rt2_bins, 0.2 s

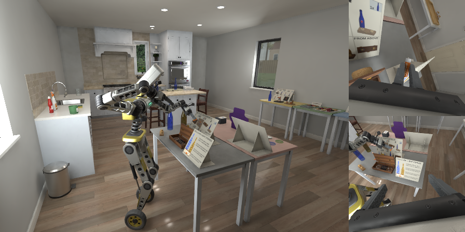R 304 -358 534, 53 59 -61, 81 -57 14, 110. L 512 127 298, 64 -46 -61, -10 -85 52, 13. Base. Camera 484 -1546 777, -10 96 -26, 99 10 0

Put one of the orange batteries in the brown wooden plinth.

0 128 128 128 128 128 128 0 114 135 110 133 178 136 255 128 128 128
